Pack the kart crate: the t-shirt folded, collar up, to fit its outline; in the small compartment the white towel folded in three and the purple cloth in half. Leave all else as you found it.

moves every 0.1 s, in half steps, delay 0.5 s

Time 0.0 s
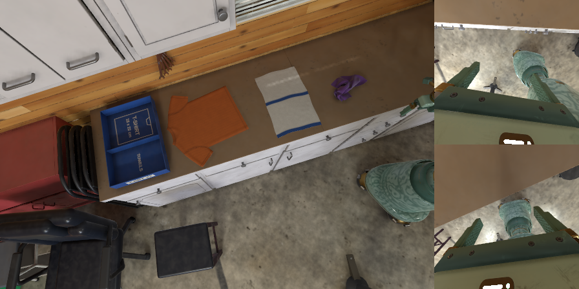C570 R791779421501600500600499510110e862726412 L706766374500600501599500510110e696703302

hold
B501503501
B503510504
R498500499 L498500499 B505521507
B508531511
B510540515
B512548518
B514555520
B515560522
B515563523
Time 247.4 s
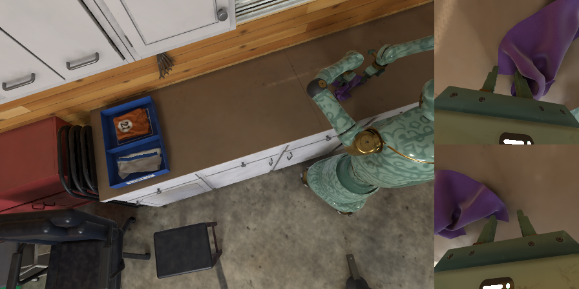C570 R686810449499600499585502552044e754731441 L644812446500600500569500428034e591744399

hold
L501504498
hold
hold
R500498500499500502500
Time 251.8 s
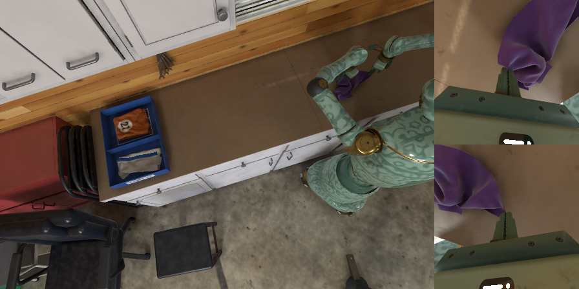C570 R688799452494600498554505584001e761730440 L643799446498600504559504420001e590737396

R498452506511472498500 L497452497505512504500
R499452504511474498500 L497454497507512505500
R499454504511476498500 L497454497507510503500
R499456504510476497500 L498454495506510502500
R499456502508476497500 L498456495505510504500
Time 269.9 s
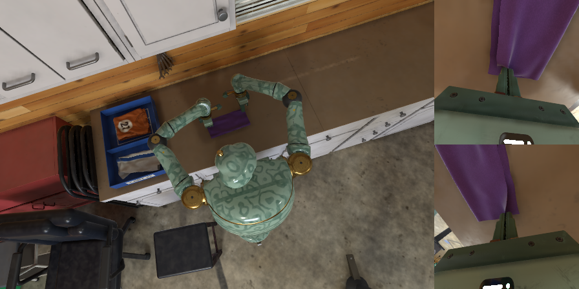C570 R506811409509594468473533591001e562750390 L454811388501600497528497404001e401749341

R496492511 L496504511
R498492510500500500503 L496502509500500500506
R498492506 L497502507
R499490504500500500503 L498504506500500500506
R498490506 L498504506
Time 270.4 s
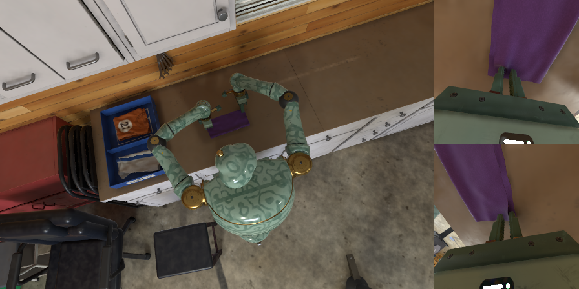C570 R505812410510593464473537589015e558751390 L453813389501600500529500404019e400750341

R498490506500500500503 L498502506500500500506
R498490506 L497502507
R498490506500500500503 L497502507500500500504
R498490506 L498502506
R499492504 L499502504
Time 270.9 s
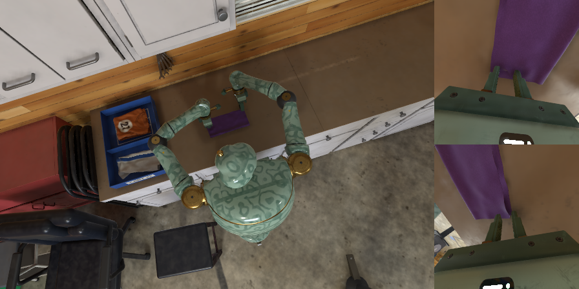C570 R504810412510593464474538589021e556750390 L453813391500600500528500404030e401750341

hold
hold
R500498500
hold
R500498500502500501503
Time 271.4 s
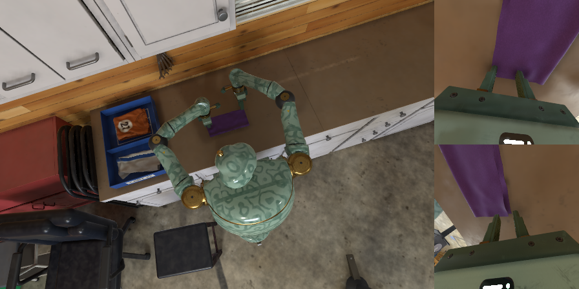C570 R504807414510593464473538589027e554749389 L452813393500600500528500404040e401751341

R502494501 L500500500
R502488501504500500500 L500496500
R503482499508500501500 L500490500
R505478498509500504503 L501482498
R509472499511500504500 L501476498
R511470500511500504505 L501472498
R516466497514500503500 L501468498500494500500
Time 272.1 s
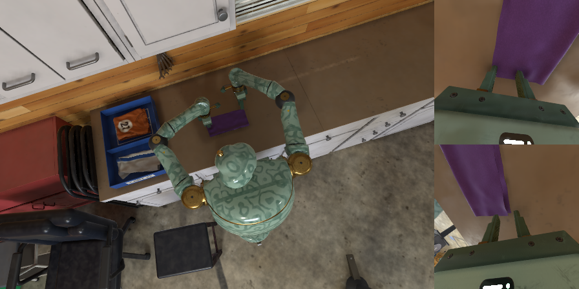C570 R504806414510593465473537589030e555748389 L452813393500600500528500404040e401751341

R521464495516500504504 L502464494500488500500
R528460494518500505500 L502458490501480503500
R531460492515500506500 L501456487499474502503
R531462491515500506500 L501458487500470500500
R529468492513500505500 L500464489500472500500
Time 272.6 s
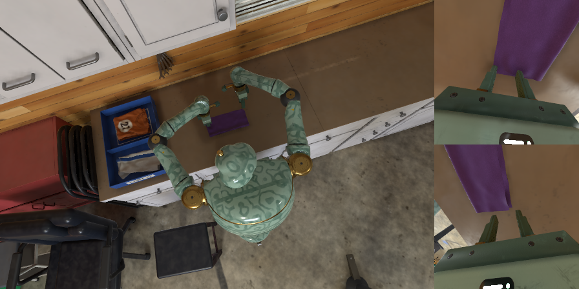C570 R505800414508596474473527592038e563743389 L452808393500600500529500404040e401747341

R519478494 L500476494500484500500
R507492498502500501503
R500500500
hold
hold
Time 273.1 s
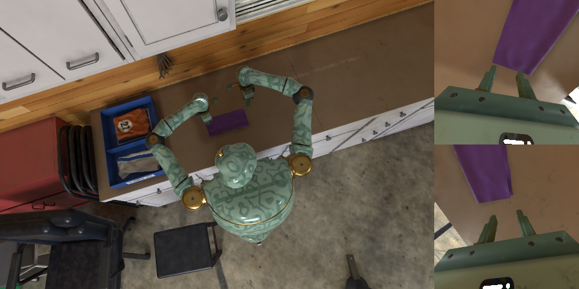C570 R513791412503599488472512595042e577738386 L452797390500600500548500412043e401738339

hold
L501500496500490500500
L503502497500478500497
L504504495500474500500
L504504495500472500500
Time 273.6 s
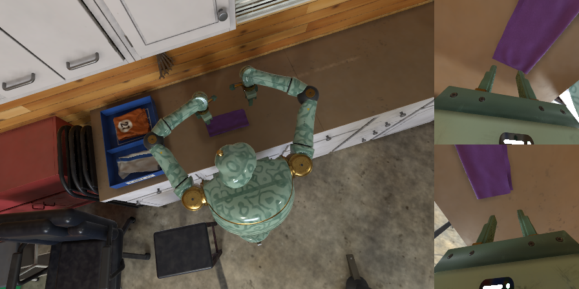C570 R514789412503599490472510595045e578737386 L452795390500600500552500414043e401737339

L504504495500472500500
L504506495500470500500
L504508495502468501500
L503508497502468501500
L503508497500468500500
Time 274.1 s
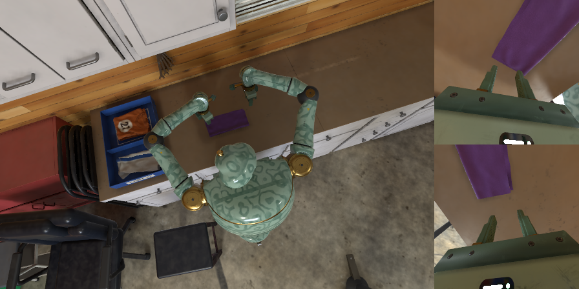C570 R514789412503599490472510595045e578737386 L453796390500600500562500421040e402736339

L504508495500468500497
L504510495500466500500
L504510495501466498500
L504510495501466498500
L501512496500468500500
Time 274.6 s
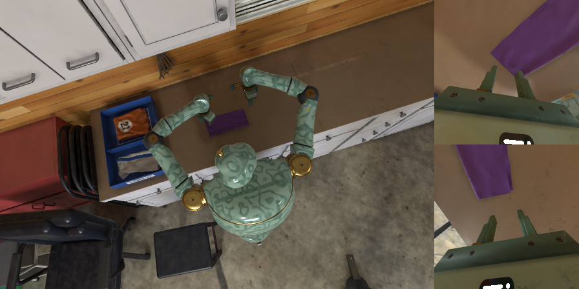C570 R514789412503599490472510595045e578737386 L454798389500600500583500444040e403734339

L501512496500468500500
L503514497502468501500
L504514495502468501500
L504516495500468500500
L503516497500470500500
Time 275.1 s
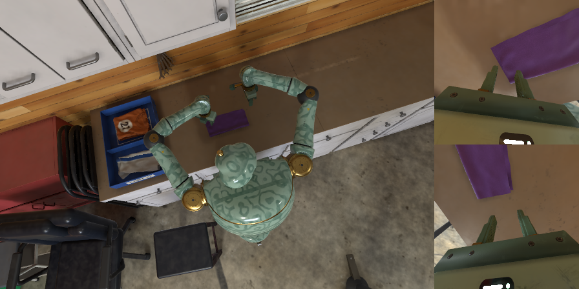C570 R514789412503599490472510595045e578737386 L455801388500600500596500471037e404732339

L501518496500470500500
L503516497500472500500
L501516496500474500500
L501516496500474500500
L501514496500478500500
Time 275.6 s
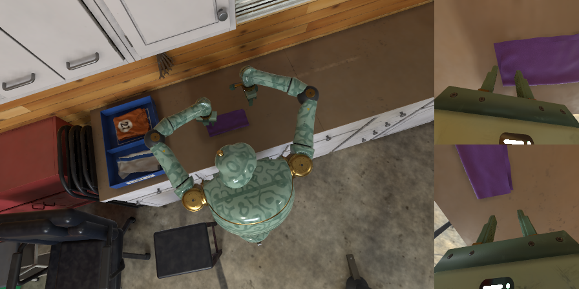C570 R514789412503599490472510595045e578737386 L455805387500600500600500497037e405732339

L503508499502486501500
hold
hold
hold
L500502500501500498500
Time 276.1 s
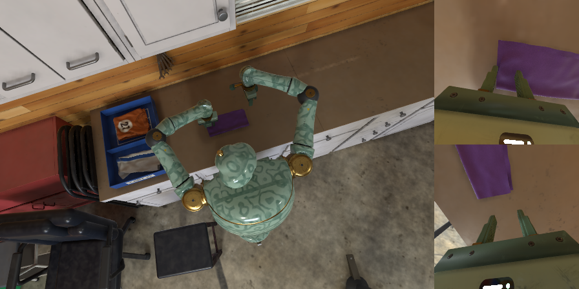C570 R514789412503599490472510595045e578737386 L456810387500600499597500524037e406732340

L500506500501500496500
L500510500
L500510500501500496500
L500510500
L500508500501500496500
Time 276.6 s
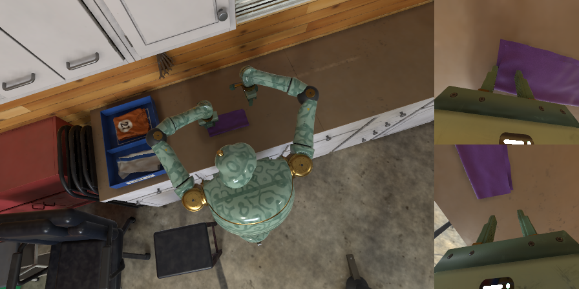C570 R514789412503599490472510595045e578737386 L456811387500600500596500528037e406732340

L500506500501500498497
L500506500499500497508
hold
L500506500500500500500
hold
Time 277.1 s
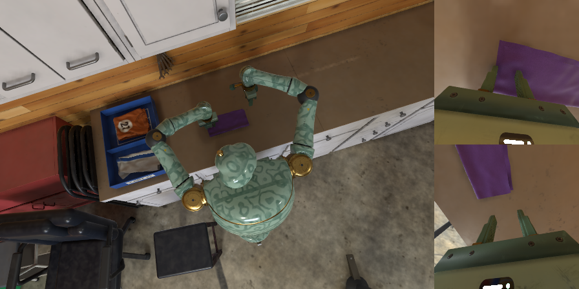C570 R514789412503599490472510595045e578737386 L456813387503600501596497528037e405734340

hold
L502506501
L504506501501500498496
hold
L504506500501500498496
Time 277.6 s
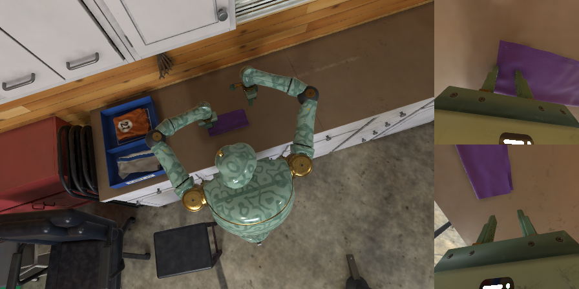C570 R514789412503599490472510595045e578737386 L456813387503600501596497528035e405734340

L504506500
L506506500500500500495
hold
L504506500500500500497
L504506500
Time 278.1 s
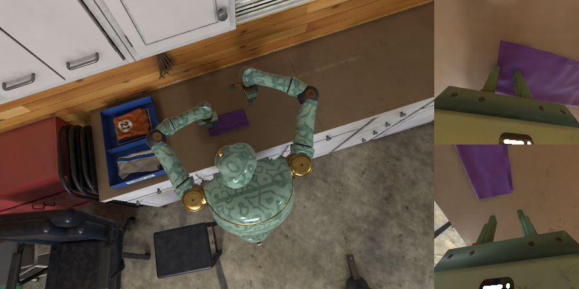C570 R514789412503599490472510595045e578737386 L456813387503600501596497528029e405734340

L506506500501500498495
hold
L504506500500500500496
L504506500
L506506500500500500493
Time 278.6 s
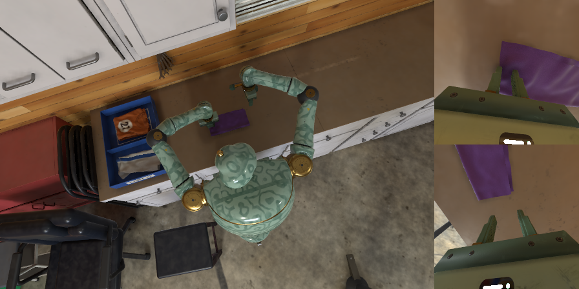C570 R514789412503599490472510595045e578737386 L457813388503600501596497528021e406734341

L504504500501500498493
L504504500
L503504499498500499495
hold
L503502499500500500500
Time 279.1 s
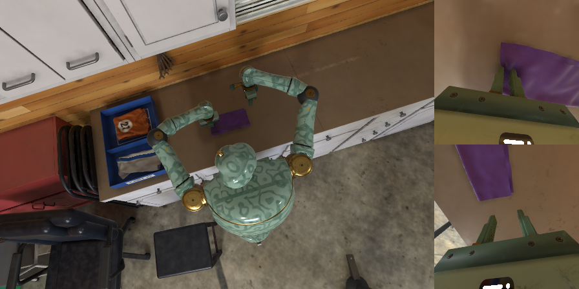C570 R514789412503599490472510595045e578737386 L458813388503600501596497528004e407734341

hold
hold
L504502500502500494512
L506502500502500490518
L503502499502500490500
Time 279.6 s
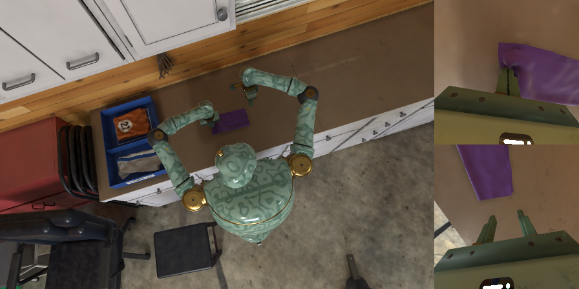C570 R514789412503599490472510595045e578737386 L459813388503600501596497528001e407734341

L497502497503500493507
L493502495
L491504495500500500506
L491504496
L491504496497500503506
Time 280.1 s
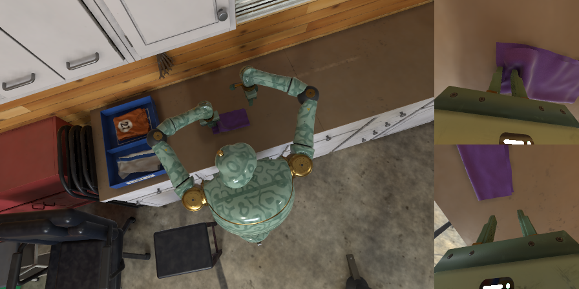C570 R514789412503599490472510595045e578737386 L460812388508600502596491528019e405735340

L493504497498500506500
L496506499496500509500
L499506497496500509500
L499508497496500509500
L498506499497500507500
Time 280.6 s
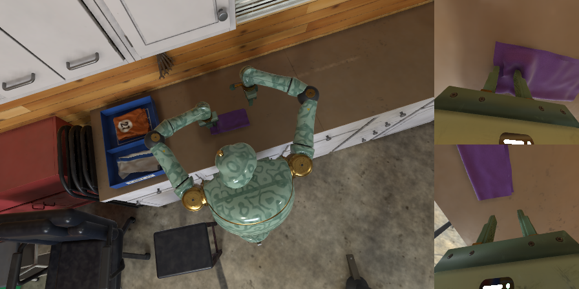C570 R514789412503599490472510595045e578737386 L458812388509600503595490528037e403735339

hold
hold
L497506497500500500497
L495506496499500502490
L493506497499500502490
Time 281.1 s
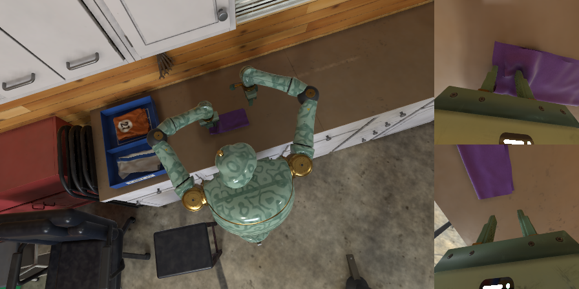C570 R514789412503599490472510595045e578737386 L458813388501600500596499528037e407734341

L493506497499500502497
L493506497
L493506495
hold
hold
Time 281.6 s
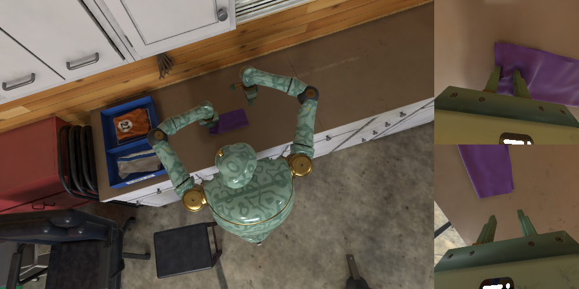C570 R514789412503599490472510595045e578737386 L457813388501600500596499528028e407734341

hold
L496506499499500502497
hold
hold
hold
L499506497499500502495
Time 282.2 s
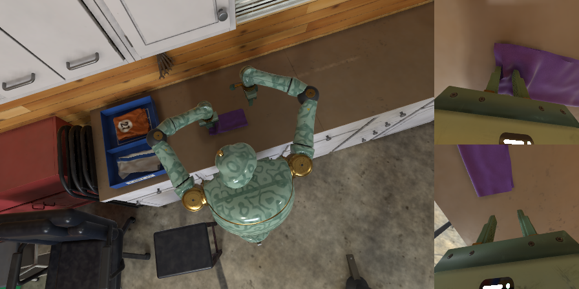C570 R514789412503599490472510595045e578737386 L456813387501600500596499528025e406734341

hold
hold
hold
L499506497500500500496
L501506498
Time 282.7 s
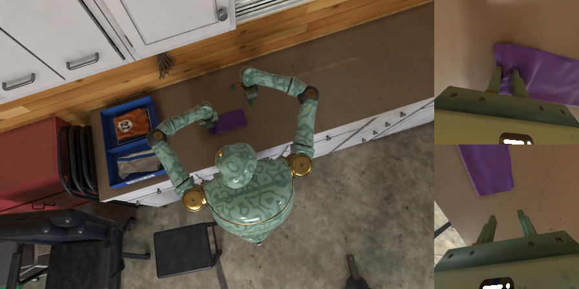C570 R514789412503599490472510595045e578737386 L456813387501600500596499528017e406734341

hold
hold
L501506498497502501493
L501506498497502501493
hold
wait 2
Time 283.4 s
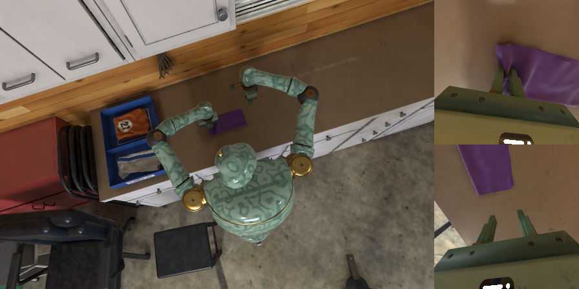C570 R514789412503599490472510595045e578737386 L456813387501600501596499529014e406734341

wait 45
L503506499
hold
L504504500
L503504499500500500500
hold
hold
L501498498501500496500
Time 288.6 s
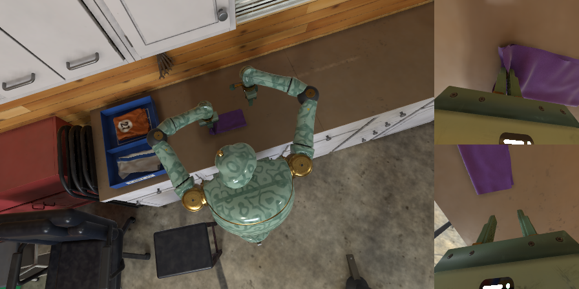C570 R514789412503599490472510595045e578737386 L457813387501600500596499528005e406734341

L499492497503498493500
L495486496502498490495
L494482493502498488500
L493480491505496487500
L491480490505496487500
L487478489504494489500
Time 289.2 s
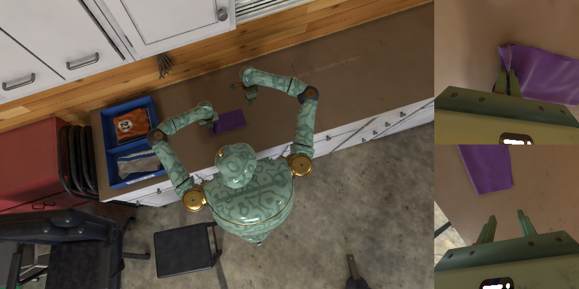C570 R514789412503599490472510595045e578737386 L457812387502600501596497528003e405734340

L484478485504492489500
L481476478505490487500
L476476467505486487500
L469474458505480487500
L465474450505478487500
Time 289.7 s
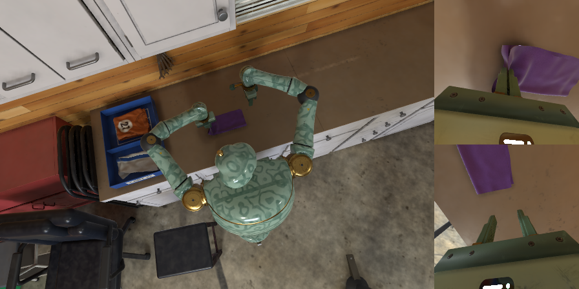C570 R514789412503599490472510595045e578737386 L455808386513599504594486531002e397734334

L460474446504482489500
L460474446503488493500
L460474448500494494500
L461476451500498496500
L459478455500502496500e474506432
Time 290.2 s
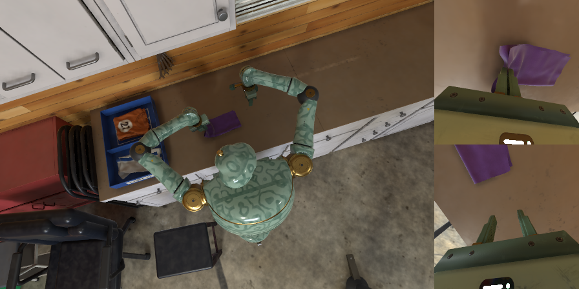C570 R514789412503599490472510595045e578737386 L448802378523597512587474542002e384733319

L459478455
L460476459501504498500
L460476464500506500500
L462476471500506500500
L464478476499506502500
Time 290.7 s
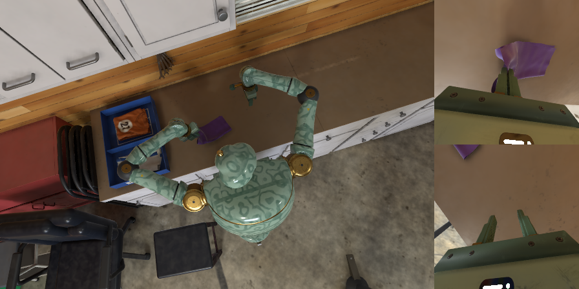C570 R514789412503599490472510595045e578737386 L438795365528594517582467547002e375735300

L465478480499508502500
L464476482497510501500
L468476483497510501500
L471478487497512501500
L472480489499512504500
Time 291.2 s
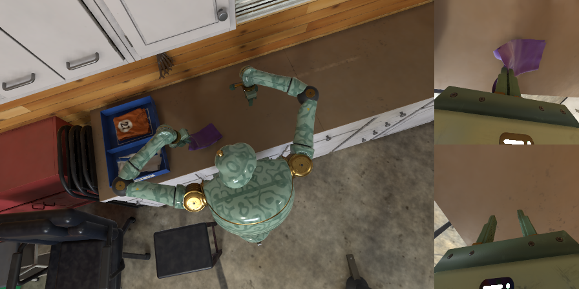C570 R514789412503599490472510595045e578737386 L428789356531594517583465544002e371738286

L475480493499510504500
L484486496499506502500
hold
hold
hold
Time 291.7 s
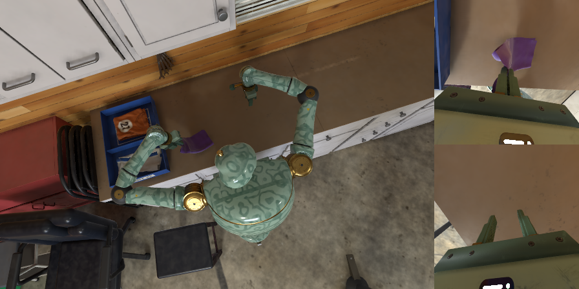C570 R514789412503599490472510595045e578737386 L419783352531594513587466536002e370740280

L501500498
hold
L499500497
hold
hold
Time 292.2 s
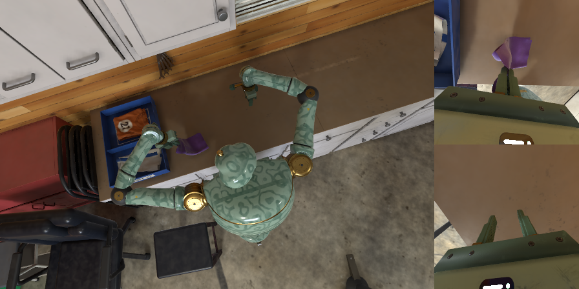C570 R514789412503599490472510595045e578737386 L416781351530595512589468533002e370740280

L500500500
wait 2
L491490496502502501500
L479480494501502503500
L471474491501502503500
L471476491502502505500
L469476492502502505500
L467476492502502505500
L463478490
